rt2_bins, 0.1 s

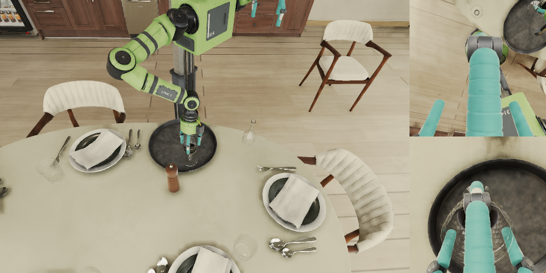R 333 -405 124, 13 -18 -98, -43 -90 11, 75. L 408 -70 602, 0 0 -100, 0 -100 0, 102. Camera 786 -855 937, -41 50 -76, 75 67 4

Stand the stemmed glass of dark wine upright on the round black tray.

0 128 128 128 128 128 128 8 128 128 128 128 128 128 0
